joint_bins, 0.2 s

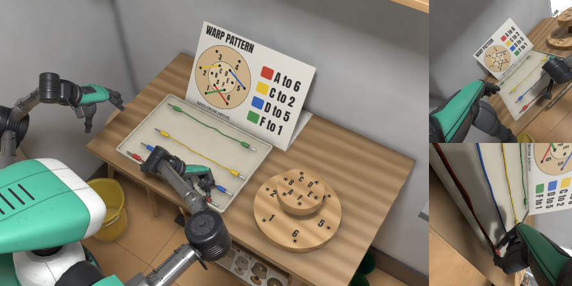R joints 110 7 -106 89 -118 97 -126, 532 -23 25, -8 -67 -74, 95 17 -26, 4, tips 14 32 124, 16 59 125, 7 44 73, -10 40 64, -21 39 58. L joints 80 63 -18 130 80 -115 49, 418 255 275, 0 0 -100, -100 0 0, 96, tips 15 12 123, 21 -106 124, 4 -106 125, -13 -107 122, -28 -104 102. Torso joints 157. Base. Camera 60 -647 1356, 38 45 -80, 72 -69 -5

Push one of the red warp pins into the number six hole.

128 128 129 126 130 128 125 0 128 128 128 128 127 127 128 128 127 128 128 127 128 129 127 128 128 128 128 128 128 128 255 128 128 128 128 128 128 128 128 128 128 128 128 128 128 128 128 128 128 128
